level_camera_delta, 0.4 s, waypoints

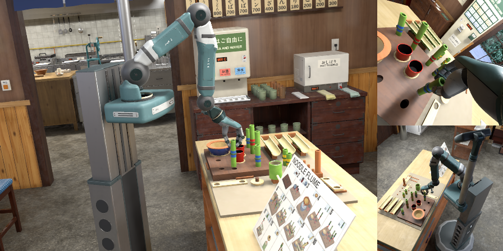R 149 576 1700, 0 100 0, 98 0 19, 16, tips 14 31 124, 23 62 125, 6 62 125. Base. Camera 736, -2 27 96, 100 8 0

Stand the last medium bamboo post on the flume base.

R501507499500500500486t500510497i499495499m500495498 B500500501
